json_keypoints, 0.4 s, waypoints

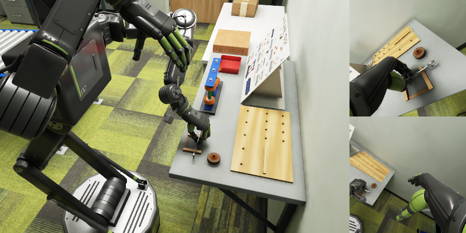R 405 -136 1281, 0 0 -100, 100 0 0, 96, tips 15 -12 123, 21 106 124, 4 106 125, -13 107 122, -28 104 102. L 462 64 824, 1 0 -100, -100 -3 -1, 0, tips 15 -40 124, 25 -53 125, 5 -54 125, -10 -40 61, -21 -40 55. Base. Camera 596 -657 1599, -22 71 -67, 96 27 -3
{"right": {"points": [405.5, -135.7, 1401.3, 347.2, -135.5, 1281.5, 463.2, -135.6, 1281.2], "thumb": [15.0, -12.0, 123.1], "index": [21.1, 105.6, 124.2], "middle": [4.0, 106.2, 125.3], "ring": [-12.5, 106.7, 121.6], "little": [-28.1, 104.4, 102.2]}, "left": {"points": [460.5, 64.0, 943.8, 452.1, 63.9, 823.7, 472.1, 64.6, 823.9], "thumb": [15.0, -39.6, 123.5], "index": [24.8, -53.0, 124.8], "middle": [4.7, -53.6, 124.8], "ring": [-10.1, -40.2, 61.5], "little": [-20.8, -39.9, 55.4]}, "base": [0.0, 0.0, 0.000]}

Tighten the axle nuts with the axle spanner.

{"right": {"points": [405.3, -135.5, 1401.4, 347.1, -135.4, 1281.5, 463.1, -135.5, 1281.3]}, "left": {"points": [459.9, 64.7, 956.2, 451.3, 64.6, 836.1, 471.8, 65.2, 836.3], "thumb": [17.7, -61.6, 113.8], "index": [21.1, -41.0, 119.3], "middle": [4.9, -42.1, 118.9], "ring": [-10.0, -40.7, 58.2], "little": [-21.2, -40.7, 52.5]}, "base": [0.1, 0.3, 0.000]}
